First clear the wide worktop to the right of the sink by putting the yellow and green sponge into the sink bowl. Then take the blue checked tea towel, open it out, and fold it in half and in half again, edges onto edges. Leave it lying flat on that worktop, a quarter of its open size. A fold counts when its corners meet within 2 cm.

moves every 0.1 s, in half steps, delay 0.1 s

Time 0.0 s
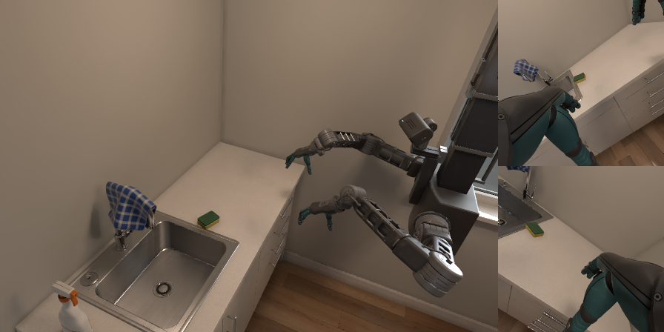C534 R577728590499600500408500540096t515488623i521606624m504606625r487607622e671709631 L584732497501600500592499460096t515512623i521394624m504394625r487393622e649690406

hold
R500496500 L500496500
R500488500e500488500 L500488500e500488500
R500476500e500476500 L500478500e500476500
R500466500e500466500 L500466500e500466500
R500458500e500460500 L500458500e500460500
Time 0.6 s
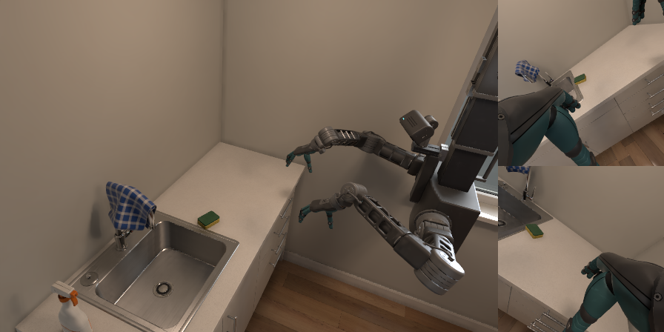C534 R577724590499600500408500540096t515488623i521606624m504606625r487607622e671706631 L584728497501600500592499460096t515512623i521394624m504394625r487393622e649688406

R500448500e499452497 L500448500e502454501
R498452499e499454497 L500452500e500456500
R500456500e500456500 L500456500e500456500
R500454500e500456500 L500456500e500454500
R500454500e500454500 L500454500e500454500
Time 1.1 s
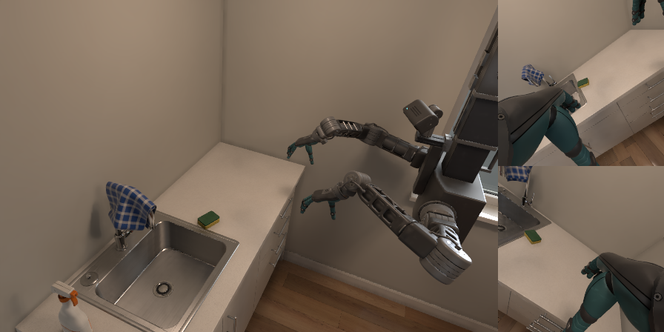C534 R577710590499600500408499540096t515488623i521606624m504606625r487607622e671692630 L584714496501600500592499460096t515512623i521394624m504394625r487393622e649673406

R500456500e500456500 L498456499e500456500
R500458500e500458500 L500458500e500458500
R500456500e500458500 L500456500e500458500
R500456500e500456500 L500456500e500456500
R500458500e502456501 L500458500e500456500
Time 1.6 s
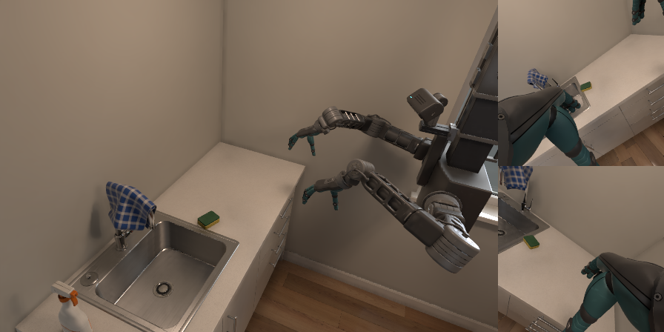C534 R577699590499600500408499540096t515488623i521606624m504606625r487607622e671683630 L584703496501600500592499460096t515512623i521394624m504394625r487393622e649664406

R500460500e502458501 L500460500e500458500
R500462500e500460500 L500460500e500460500
R500460500e500460500 L500460500e500460500
R500460500e500460500 L500460500e500460500
R500460500e500460500 L500460500e500460500
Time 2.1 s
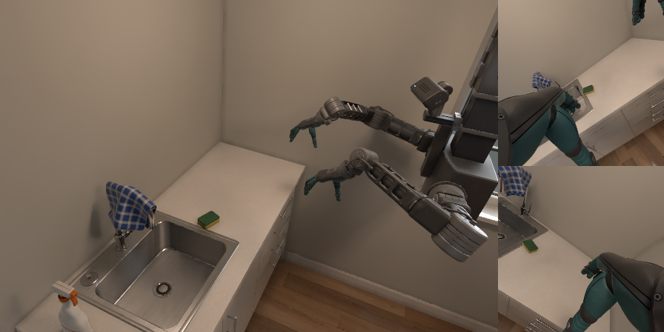C534 R577687590499600500408500540096t515488623i521606624m504606625r487607622e671669630 L584691496501600500592499460096t515512623i521394624m504394625r487393622e649651406

R500460500e500460500 L500460500e500460500
R500466500e499464502 L500466500e498462499
R500476500e501470503 L500476500e499468497
R500490500 L500490500
hold
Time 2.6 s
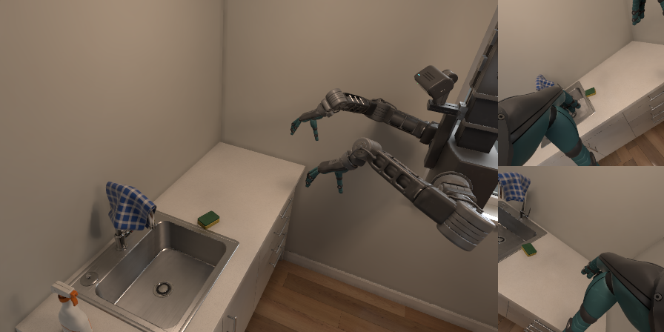C534 R577680590499600500408499540096t515488623i521606624m504606625r487607622e671662630 L584684496501600499592499460096t515512623i521394624m504394625r487393622e649643406

hold
R500496500
hold
hold
B503500500
B509500500
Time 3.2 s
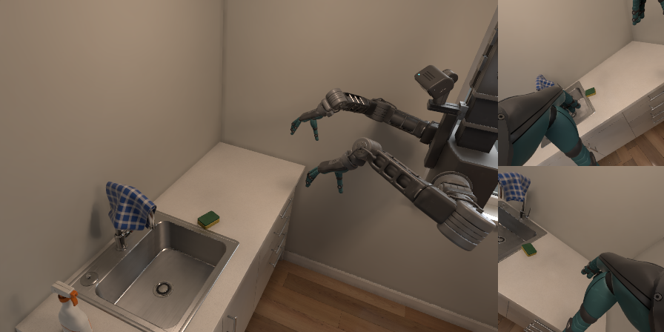C534 R577680590499600500408500540096t515488623i521606624m504606625r487607622e671661631 L584684496501600500592499460096t515512623i521394624m504394625r487393622e649642406

B516500500
B525500500
B533500500
B540500500
B546500500
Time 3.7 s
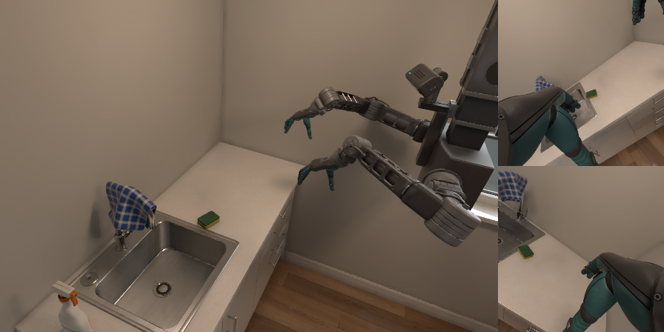C534 R568680594499600500408500540096t515488623i521606624m504606625r487607622e662661635 L575684500501600500592499460096t515512623i521394624m504394625r487393622e640642410

B552500500
B557500500
B562500500
B566500500
B569499500
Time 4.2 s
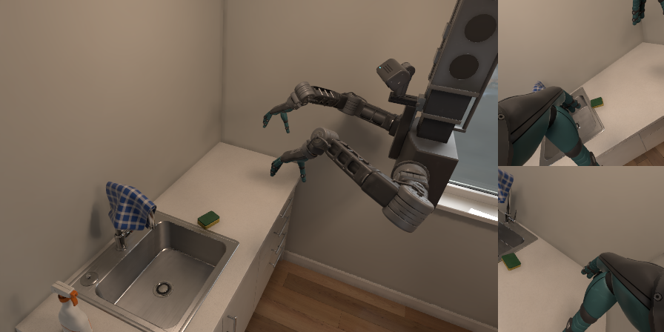C534 R538680607499600500408500540096t515488623i521606624m504606625r487607622e629661649 L545684513501600500592499460096t515512623i521394624m504394625r487393622e607642425

B571499500
B572500500
B572500500
B571500500
B570500500
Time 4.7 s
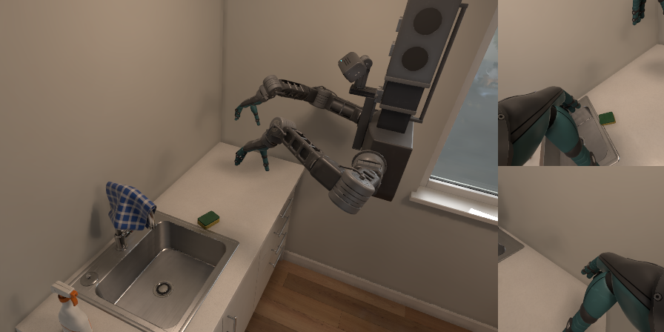C534 R503680623499600500408499540096t515488623i521606624m504606625r487607622e594661665 L510684529501600500592499460096t515512623i521394624m504394625r487393622e572642440

B567500500
B564500500
B560500500
B555500500
B549500500
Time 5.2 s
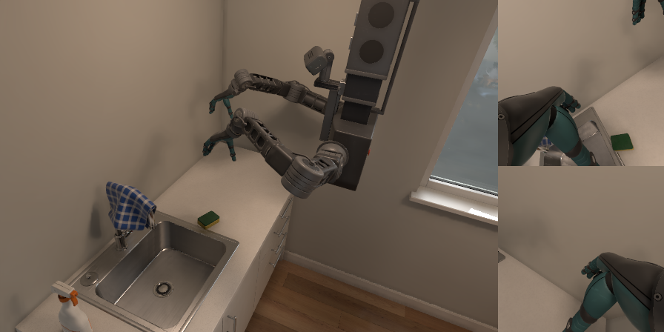C534 R474680636499600500408500540096t515488623i521606624m504606625r487607622e568661676 L481684542501600500592499460096t515512623i521394624m504394625r487393622e546642452

B543500500
B536500500
B529500500
B521500500
B513500500
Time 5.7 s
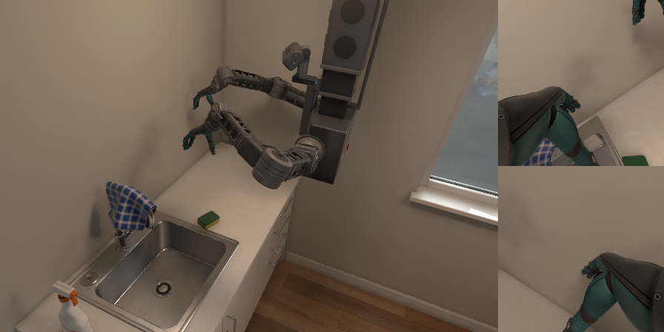C534 R454680645499600500408499540096t515488623i521606624m504606625r487607622e548661685 L461684551501600500592499460096t515512623i521394624m504394625r487393622e526642460

hold
hold
hold
L503526499503502505500t500497501i500502501m500501500r500504500 B501500500
L505550497505504510500t500485504i500508503m500505501
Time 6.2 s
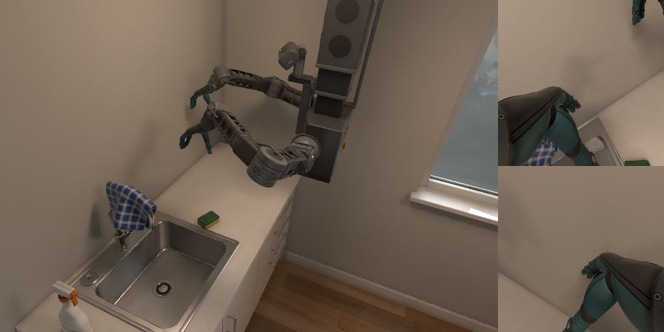C534 R451680646499600500408500540096t515488623i521606624m504606625r487607622e545661686 L458684552501600499592499460096t515512623i521394624m504394625r487393622e523642462

L509556499505506510500t500495501i500503501m500502500
L507550498505504510500t500484503i500509502m500507500
L507550498505504510500t500501500i500498500m500500499
L508550500505506510500t500507499i500496499m500500499
L504564501507508513500m500498500e503682509
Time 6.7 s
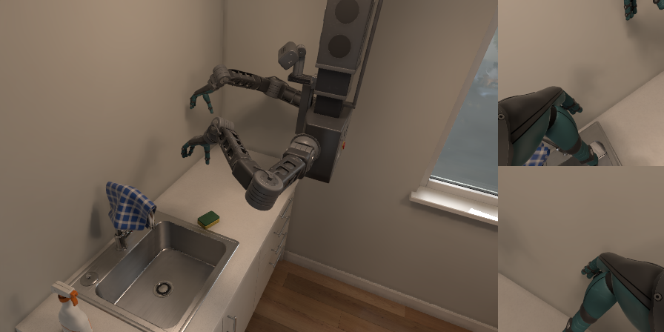C534 R451680646499600500408500540096t515488623i521606624m504606625r487607622e545661686 L459698552491599505589511456083t515500626i521404627m504399625r487397622e522674456

L496584499508506515500e531676516
L492598493509506518500e563646513
L490600493509508519500
L498600493507508517500
L510600495505508512500
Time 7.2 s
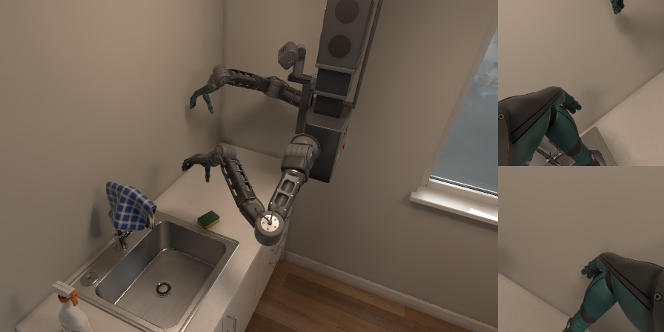C534 R451680646499600500408500540096t515488623i521606624m504606625r487607622e545661686 L458721552477596515583527451095t515508624i521398626m504398625r487397622e538711459

L528594496497510501500
L543586497490514491500
L540586498486516483500
L527594500485516481500
L516596501484514478500e469478492
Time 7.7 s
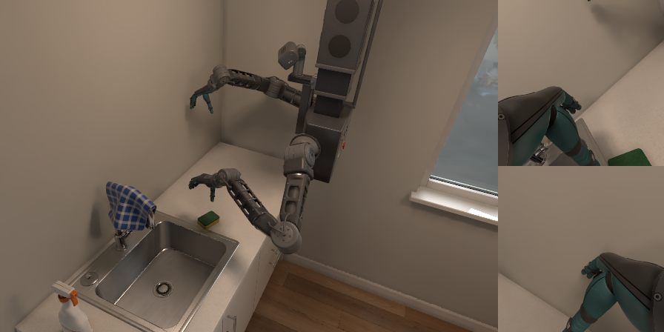C534 R451680646499600500408500540096t515488623i521606624m504606625r487607622e545661686 L466746551483598511578520440095t515508624i521398626m504398625r487397622e546713458

L515596500484514478500
L511582497486514483500
L511562499492510487500
L506536500494506492500
L502514501
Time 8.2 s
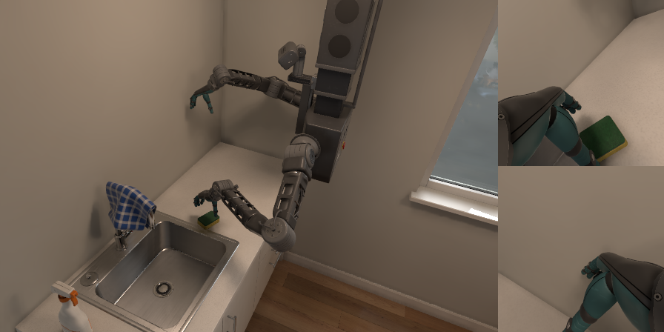C534 R451680646499600500408500540096t515488623i521606624m504606625r487607622e545661686 L470767550500600501572501431095t515508624i521398626m504398625r487397622e539711459

hold
hold
L500524500
L500550500
L499562502
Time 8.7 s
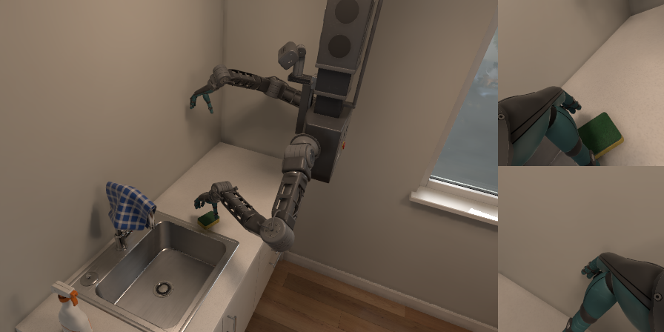C534 R451680646499600500408499540096t515488623i521606624m504606625r487607622e545661686 L470771550500600500572500430095t515508624i521398626m504398625r487397622e540714460

L498560499
L498550499
L500536500
L500518500
hold
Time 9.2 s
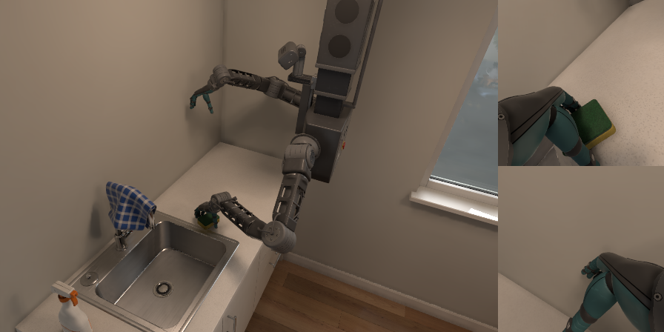C534 R451680646499600500408500540096t515488623i521606624m504606625r487607622e545661686 L470784550500600500571500430095t515508624i521398626m504398625r487397622e542718463

hold
hold
Lt500494500i500503500m500506500r500506500
Lt500488500i500509500m500512500r500512500
Lt500489500i500510500m500512500r500512500
Lt500490500i500510500m500512500r500512500
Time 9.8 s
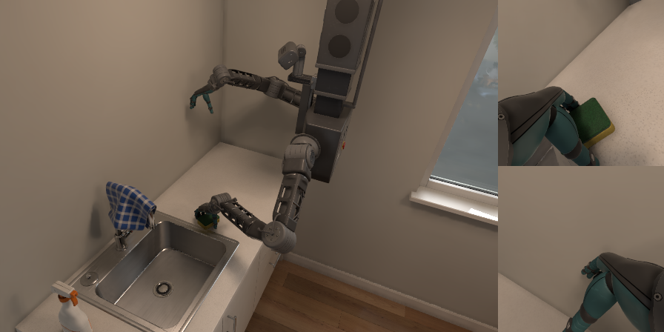C534 R451680646499600500408500540096t515488623i521606624m504606625r487607622e545661686 L470784550500600500571500430078t515499625i521405626m504406625r488406622e542719463

Lt500488500i500510500m500512500r500512500
Lt500488500i500510500m500512500r500512500
Lt500489500i500509500m500512500r500512500
Lt500490500i500510500m500507500r500510500
Lt500503500i500510500m500506500r500505500
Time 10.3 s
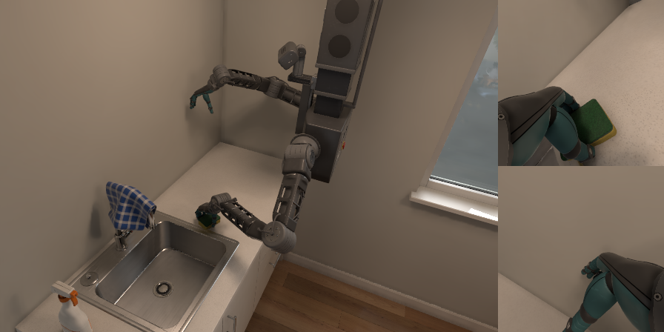C534 R451680646499600500408499540096t515488623i521606624m504606625r487607622e545661686 L470784550500600500571500430052t515488625i521419626m504422626r487422622e542719463

Li500506499m500506499r500505500
Lt500499499i500503499m500502499r500506499
Lt500490499i500503499m500501499
Lt500485499i500506499m500502499
Lt500485499i500507499
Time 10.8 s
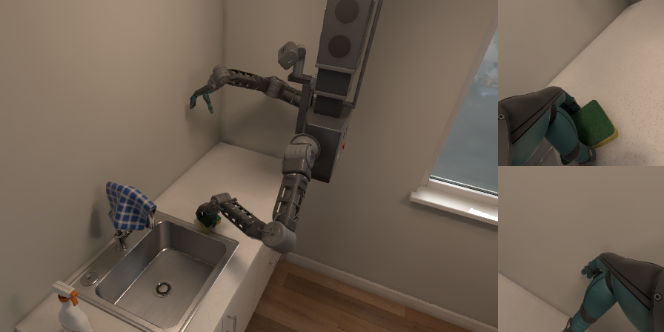C534 R451680646499600500408499540096t515488623i521606624m504606625r487607622e545661686 L470784550500600500571500430051t515491624i521425625m504425625r487427622e542719463

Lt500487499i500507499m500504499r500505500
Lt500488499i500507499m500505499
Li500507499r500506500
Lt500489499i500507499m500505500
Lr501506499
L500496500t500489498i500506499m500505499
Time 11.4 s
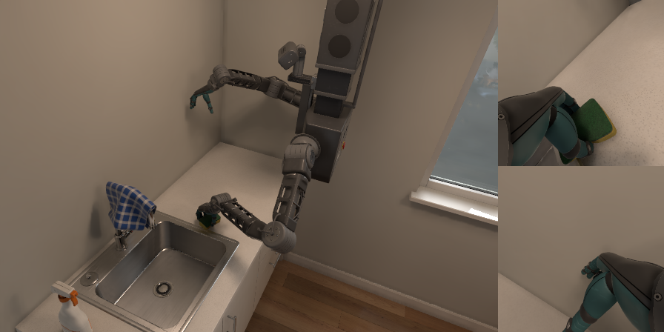C534 R451680646499600500408499540096t515488623i521606624m504606625r487607622e545661686 L470784550500600500571500430038t515482624i521430625m504429625r487430622e542719463

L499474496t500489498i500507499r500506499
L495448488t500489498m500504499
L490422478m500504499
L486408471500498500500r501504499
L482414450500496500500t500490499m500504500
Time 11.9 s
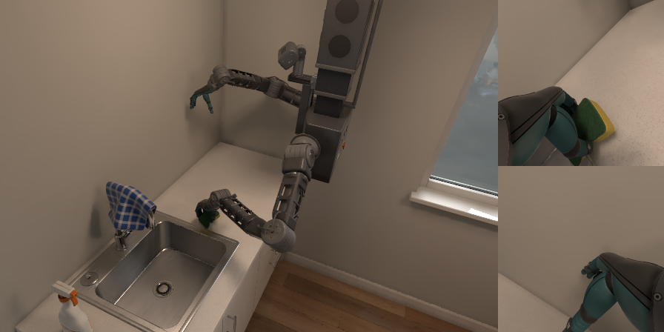C534 R451680646499600500408500540096t515488623i521606624m504606625r487607622e545661686 L469773547500600500572500430035t516482624i521432625m504431625r487432622e540708457

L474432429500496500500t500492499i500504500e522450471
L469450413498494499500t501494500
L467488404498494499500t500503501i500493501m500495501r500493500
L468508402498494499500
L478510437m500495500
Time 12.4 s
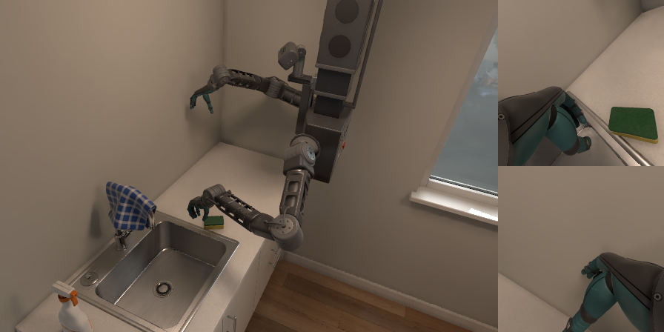C534 R451680646499600500408499540096t515488623i521606624m504606625r487607622e545661686 L462761529500600500574500433026t515475624i521434625m504433625r488434621e547702453

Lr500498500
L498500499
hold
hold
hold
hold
